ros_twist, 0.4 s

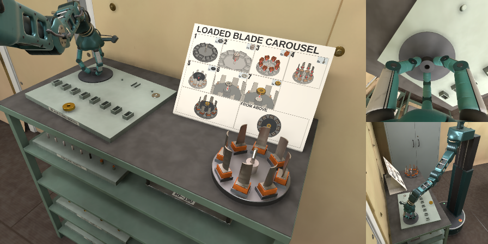R 674 215 42, 0 0 -100, -100 2 0, 31, tips 0 -23 153, 21 12 152, -21 12 153. Base. Camera -165 -396 523, 77 22 -59, 30 -95 4

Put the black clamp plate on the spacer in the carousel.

twist: {linear: {x: 0.001, y: -0.002, z: 0.016}, angular: {x: 0.00, y: 0.00, z: 0.00}}
gripper: {position: 0.014}
thumb: {thumb_x: 0.000, thumb_y: 0.026, thumb_z: -0.007}
index: {index_x: -0.024, index_y: -0.014, index_z: -0.010}
middle: {middle_x: 0.023, middle_y: -0.013, middle_z: -0.011}
cmd_vel: {linear: {x: 0.000, y: 0.000}, angular: {z: 0.000}}
